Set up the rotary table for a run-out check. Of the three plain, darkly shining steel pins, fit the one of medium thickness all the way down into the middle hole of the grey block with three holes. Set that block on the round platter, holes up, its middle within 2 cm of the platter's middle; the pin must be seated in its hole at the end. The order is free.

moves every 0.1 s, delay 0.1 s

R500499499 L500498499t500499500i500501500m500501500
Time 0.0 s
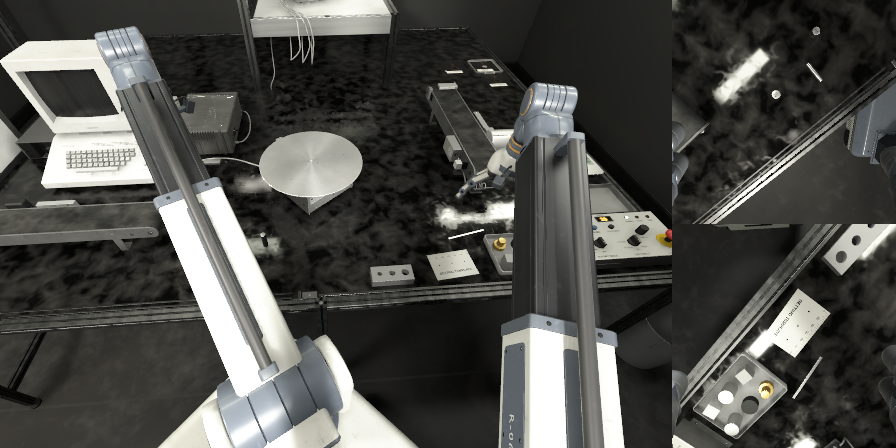C550 R586631374500600500424500565126t500425646i512574647m488574647e581576350 L411616387500600500576500435126t500575645i512426647m488426647e423564367

L503502500500501500500t500491500i500509500m500509500
L507509501500502500500t500488500i500512500m500512500
L514518504500504500500t500489500i500511500m500511500
L519527507500506500500t500491500i500511500m500511500
L524532509500507500500t500493500i500511500m500511500
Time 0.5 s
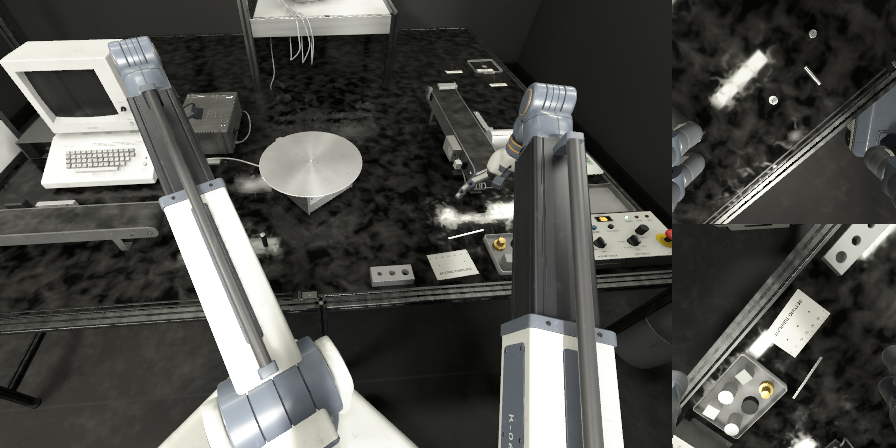C550 R586631374500600499424500565126t500425646i512574647m488574647e580576350 L416623389500600499573500432106t500562646i512439647m488439647e427570369

L525536510501508500500t500494500i500511500m500511500
R501498498 L525536510501508500500t500494500i500511500m500511500
L525537509501508500500t500494500i500511500m500511500
L525537509500508500500t500493500i500511500m500511500
L525538509500508500500t500492500i500512500m500512500
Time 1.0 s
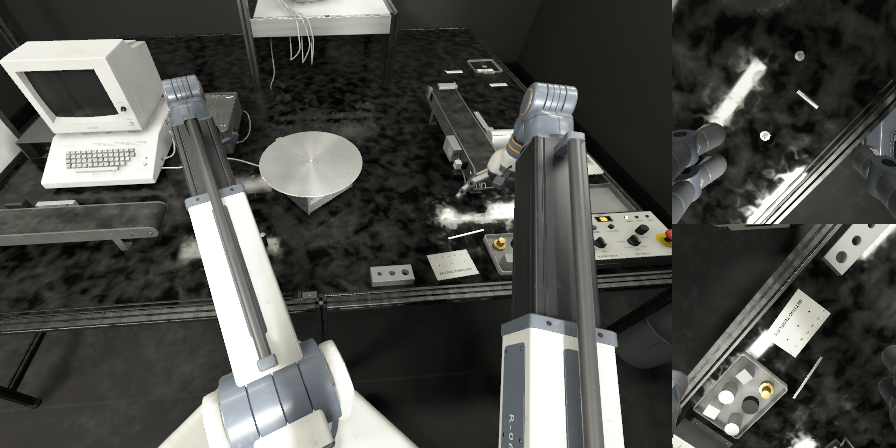C550 R586631374500600499424500565126t500425646i512574647m488574647e581576350 L428642395499600500563500422080t500553646i512456647m488456647e438587372

L523539509500508500500t500491500i500511500m500511500
R500499499 L521539509501508500500t500491500i500505500m500505500
L519540508501509500500t500491500i500504500m500504500
L516541506501509499500t500491500
L513541504500508499500t500497499i500504499m500504499
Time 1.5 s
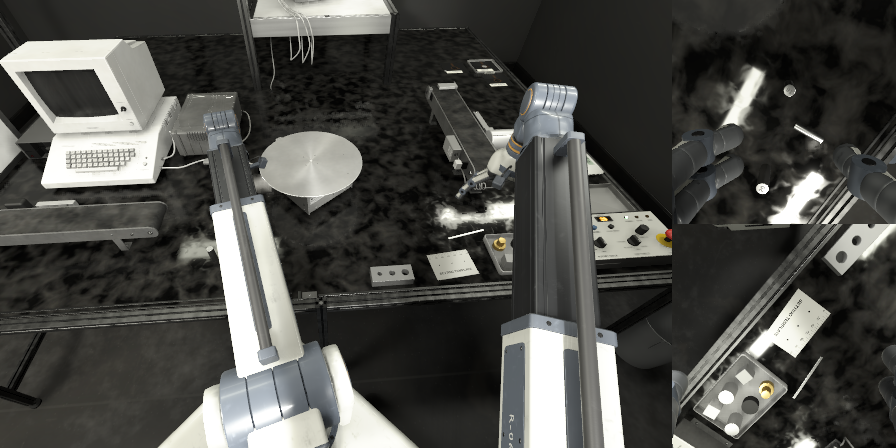C550 R586631374500600499424500565126t500425646i512574647m488574647e580576350 L439663399500600500550500414057t500540646i512465647m488465647e446604376

L509540503500507500500t500487497i500513497m500513497
L505534501501506500500t500498500i500502500m500502500
L502525500501505500500t500488498i500507499m500507499
L501513499t500502501i500494501m500494501
L501504499
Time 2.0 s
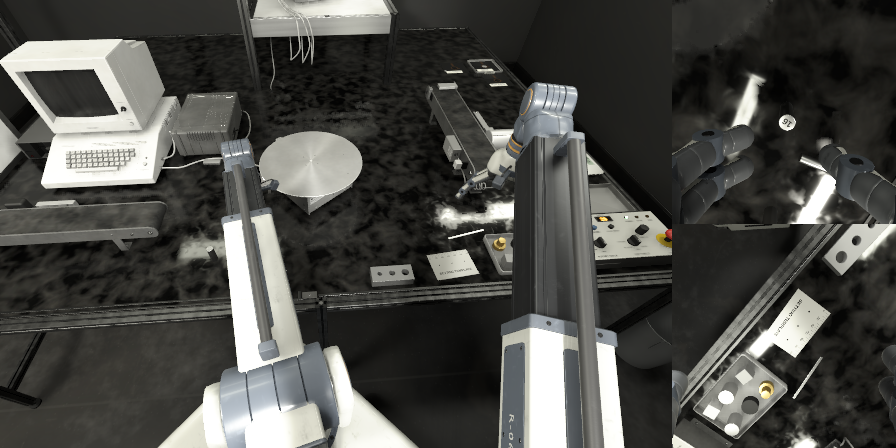C550 R586631374500600499424500565126t500425646i512574647m488574647e580576350 L441678400500600500542500409041t500530645i512473646m488473646e448616376

hold
hold
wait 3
L500497499
L500497498
hold
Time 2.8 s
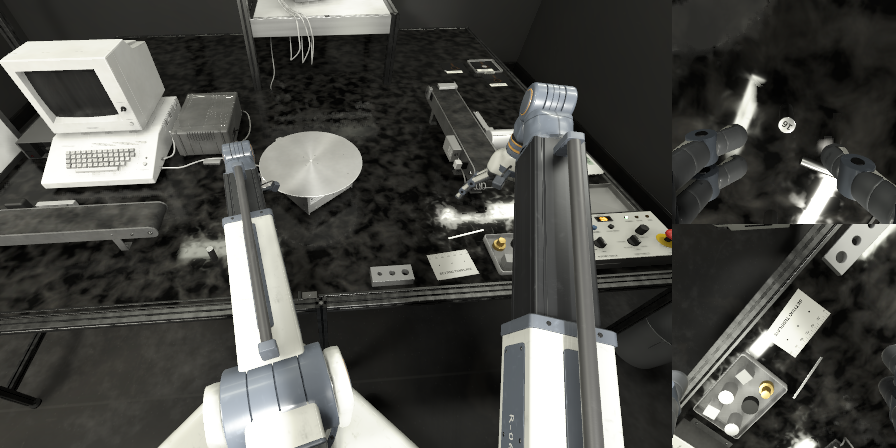C550 R586631374500600499424500565126t500425646i512574647m488574647e580576350 L441678400500600500542500409049t500534645i512467646m488467646e448616376

hold
hold
L502505499t500495500i500504500m500504500
L504513498i500510500m500510500
L505522498t500495500i500504500m500504500
L504525498500501500500t500495500i500504500m500504500
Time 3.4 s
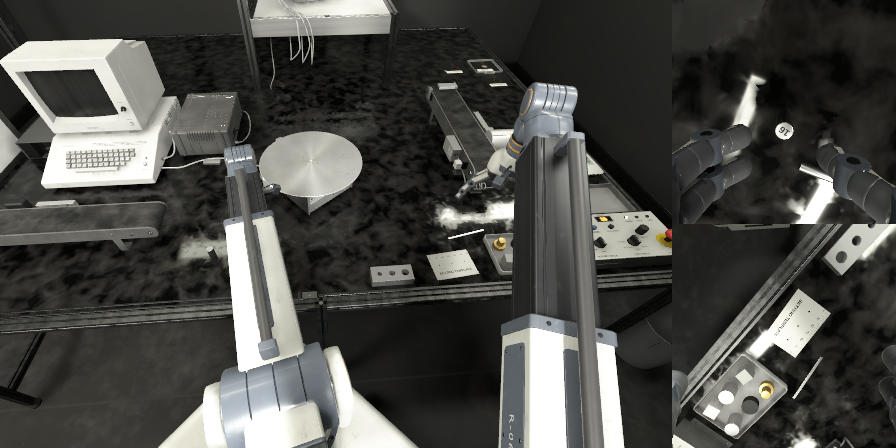C550 R586631374500600499424500565126t500425646i512574647m488574647e580576350 L442684400500600500542500409039t500530645i512474646m488474646e449621376

L502523498t500495500i500503500m500503500
L501517498t500498500i500502500m500502500
L500509499t500489497i500509498m500509498
Lt500496499i500502500m500502500
L500499499t500489497i500507498m500507498
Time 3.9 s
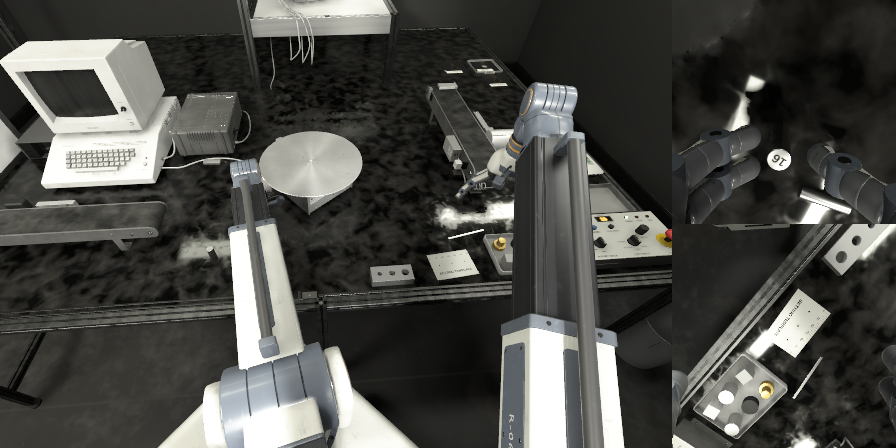C550 R586631374500600499424500565126t500425646i512574647m488574647e580576350 L443692400500600500541500409024t500520644i512479645m488479645e450627376

Lt500504501i500498501m500498501
Lt500504502
Lt500497502i500505501m500505501
Lt500490501i500510501m500510501
Lt500492500i500508500m500508500
